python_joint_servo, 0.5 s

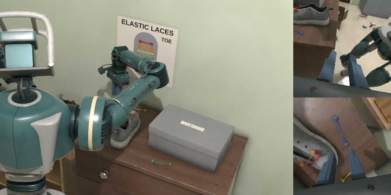R joints 106 39 -113 78 -70 80 -97, 537 -238 137, -5 7 -100, 75 66 1, 24. L joints 71 49 -65 95 -45 84 -72, 408 111 216, -40 -76 -51, -89 46 1, 24. Torso joints 404. Base. Camera -982 -379 1113, 84 0 -54, 4 -100 7
right.servo_j([1.846, 0.679, -1.973, 1.365, -1.224, 1.400, -1.692])
right.gripper.move(0.024)
left.servo_j([1.246, 0.854, -1.138, 1.652, -0.777, 1.465, -1.262])
left.gripper.move(0.024)
torso.move(0.404)
base.move(0.000, 0.000, 0.000)

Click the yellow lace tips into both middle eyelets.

right.servo_j([1.693, 0.662, -1.978, 1.159, -1.461, 1.176, -2.408])
left.servo_j([1.169, 0.535, -1.147, 1.239, -0.580, 1.878, -1.552])
